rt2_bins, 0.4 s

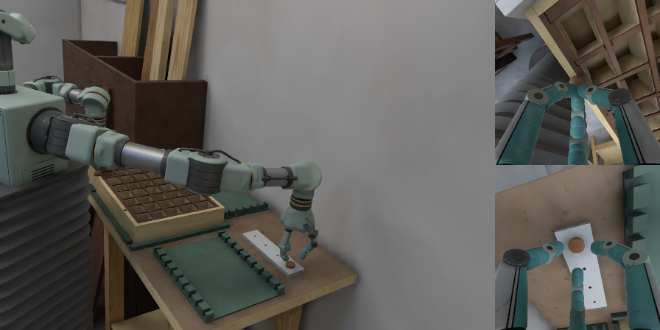R 329 -760 52, 0 0 -100, -27 96 0, 42, tips 0 -29 147, 25 14 147, -25 14 146. L 358 5 101, 0 0 -100, 87 -49 0, 0, tips 0 8 145, 6 -3 144, -6 -3 144. Base. Camera -691 -1046 715, 85 38 -37, 44 -89 11

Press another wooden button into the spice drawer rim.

0 128 128 128 128 128 128 180 128 128 128 128 128 128 128 128 128 128 128 126 128 128 128 255 128 137 134 140 121 136 115 121 137 128 128 128
